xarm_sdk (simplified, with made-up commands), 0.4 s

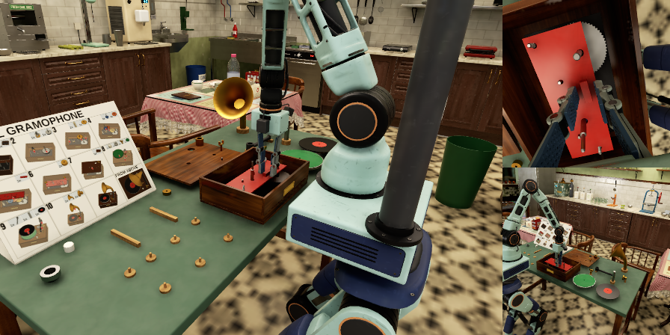R 328 -180 88, -1 0 -100, -100 0 1, 28. Base. Camera -115 661 530, 46 -78 -42, -85 -52 3
arm.set_servo_cartesian([327.7, -180.2, 88.1, 179.7, -0.1, -90.1])
arm.set_gripper_position(175)
base.move(0.0, 0.0, 0.0)

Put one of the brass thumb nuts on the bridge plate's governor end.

arm.set_servo_cartesian([329.1, -180.2, 129.5, 179.7, -0.1, -90.2])
arm.set_gripper_position(261)
base.move(0.0, 0.1, 0.0)
